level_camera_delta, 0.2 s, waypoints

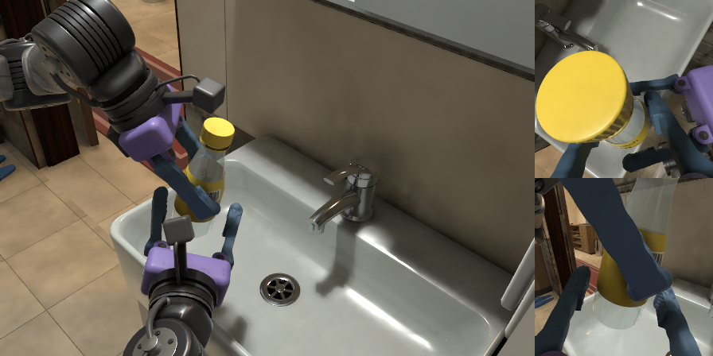R -72 425 447, 0 0 100, 97 26 -1, 76. L -59 387 445, 50 87 0, 0 0 -100, 48. Camera 1401, 2 64 77, 100 -3 0

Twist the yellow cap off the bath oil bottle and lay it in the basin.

R500500502500500500460 L500500500500499499490
